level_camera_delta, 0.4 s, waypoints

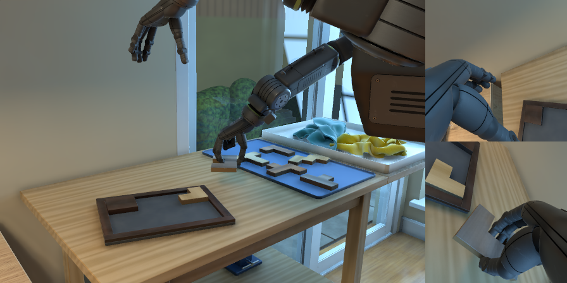R 49 331 983, 0 100 1, -100 0 8, 26, tips 13 20 104, 20 59 105, 5 59 105, -8 35 47, -18 35 42. L -97 60 813, 0 100 0, 88 0 -47, 81, tips 13 10 103, 18 -89 104, 3 -90 105, -11 -90 102, -24 -88 86. Base. Camera 1204, 0 27 96, 100 -1 0

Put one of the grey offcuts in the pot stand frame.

R460504372500465500485t501516496i499493498m500493498r500500500l500500501 L500500500 B500500500
